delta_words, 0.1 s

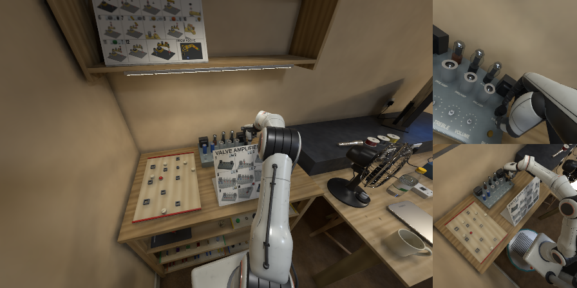R 220 632 836, 0 100 0, -16 0 99, 17, tips 21 39 176, 22 94 178, 9 62 105, -14 57 94, -30 55 84. Base. Camera 1545, 0 61 79, 100 0 0

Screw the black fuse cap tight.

R right 0 close 7t500505500i499496500m500500500r500500500l500500500 B500500500
